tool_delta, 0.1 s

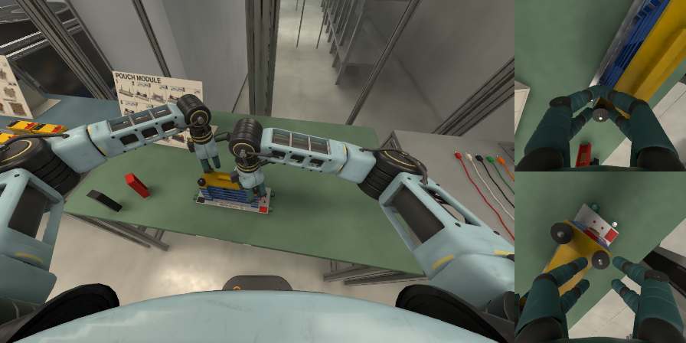R -22 479 266, 0 100 0, 48 -1 -88, 33, tips 18 -24 131, 19 25 131, -19 24 131, -19 -24 131. L -158 486 371, 0 100 0, 31 0 -95, 0, tips 18 4 130, 19 -6 131, -19 -17 131, -19 18 130. Base. Head 0 54. Camera 623, 0 82 58, 100 0 0

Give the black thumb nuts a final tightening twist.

R501501488500500498499t500500500i500500500m500500500r500500500 L500501498500500501526t500520501i500481500m500492500r500507500 B500500500
